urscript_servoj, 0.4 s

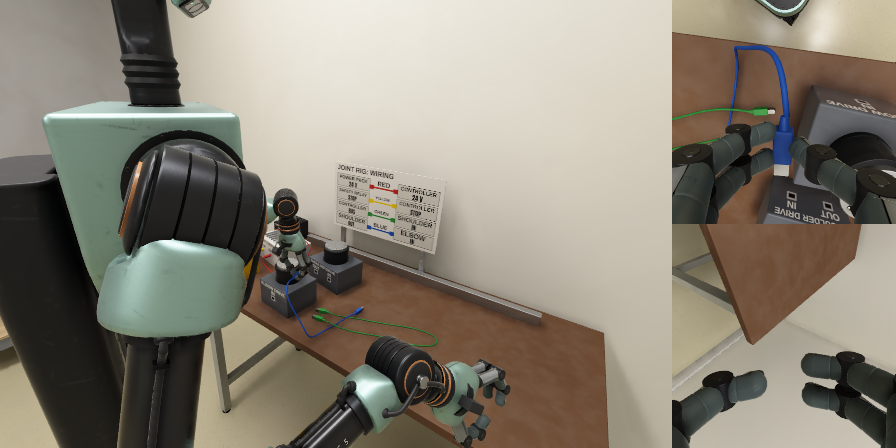R joints -23 17 130 -4 -57 5, 471 -311 235, 78 -14 -61, 62 24 75, 23, tips 0 -20 129, 12 19 131, -12 20 131. L joints -13 27 130 26 -106 -42, 353 303 192, 11 1 -99, -51 86 -5, 9, tips 0 12 144, 12 -14 146, -12 -14 146. Torso joints 885. Base. Camera 58 -528 717, 42 82 -38, 89 -45 2
servoj([-0.3939, 0.2916, 2.2671, -0.0708, -0.9926, 0.0790]) # right
rq_move(209) # right
set_thumb([0.000, -0.020, 0.129]) # right
set_index([0.012, 0.019, 0.131]) # right
set_middle([-0.012, 0.020, 0.131]) # right
servoj([-0.2291, 0.4710, 2.2649, 0.4549, -1.8532, -0.7280]) # left
rq_move(238) # left
set_thumb([0.000, 0.012, 0.144]) # left
set_index([0.012, -0.014, 0.146]) # left
set_middle([-0.012, -0.014, 0.146]) # left
set_torso([0.885])
set_base([0.000, 0.000, 0.0000])

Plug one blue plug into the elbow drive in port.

servoj([-0.3937, 0.2918, 2.2662, -0.0708, -0.9916, 0.0799]) # right
servoj([-0.4760, 0.9313, 2.3212, 0.8007, -1.5607, -0.5432]) # left
rq_move(255) # left
set_thumb([0.000, -0.013, 0.130]) # left
set_index([0.012, 0.008, 0.136]) # left
set_middle([-0.012, 0.008, 0.137]) # left
set_base([0.000, 0.000, -0.0002])
